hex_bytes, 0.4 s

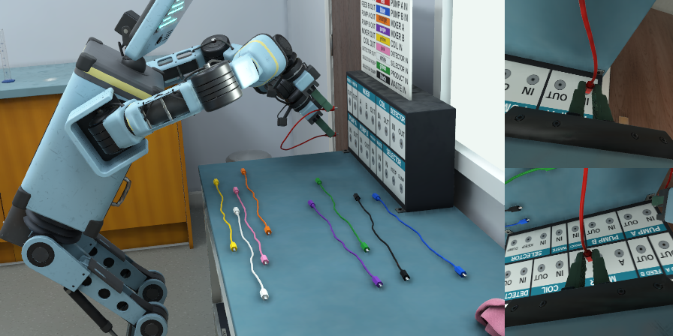R 173 474 1923, 64 76 8, -14 1 99, 13. L 196 603 2114, 63 77 9, -14 -1 99, 13. Base. Camera 1540, -2 32 95, 100 6 0

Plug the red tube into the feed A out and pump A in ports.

7FE803806800800800FFF7E480988A808807810FFF800800800
